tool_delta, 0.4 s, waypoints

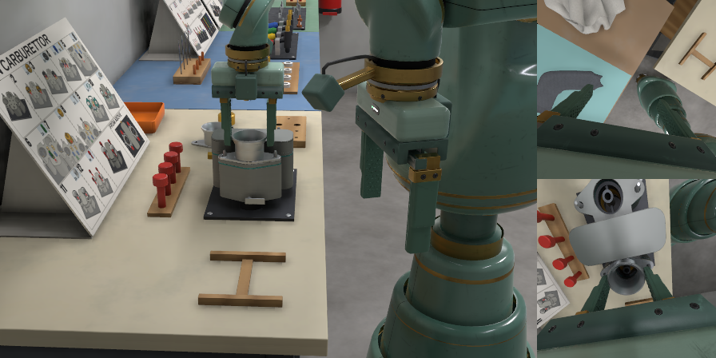R -33 399 1078, 0 100 0, 100 0 -6, 58. L 120 307 619, 0 100 0, -22 0 98, 110. Base. Camera 529, 0 40 92, 100 1 0

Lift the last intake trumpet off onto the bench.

R500501492500500500495 L500500500
